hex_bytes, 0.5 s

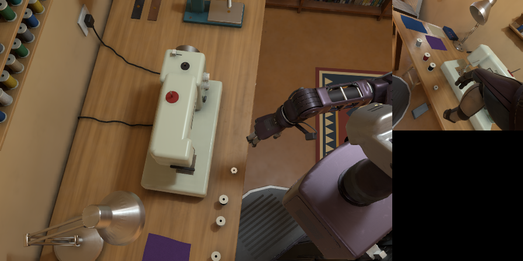R 150 1047 338, 1 100 0, -96 1 -27, 55, tips 13 5 104, 20 73 105, 5 73 105, -8 33 55, -18 33 50. Camera 1253, -5 94 33, 100 5 0

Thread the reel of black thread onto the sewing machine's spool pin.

B02C48A85800800800A0280286C7F48007B77FA8007B080080080C7FC7FD8007F1
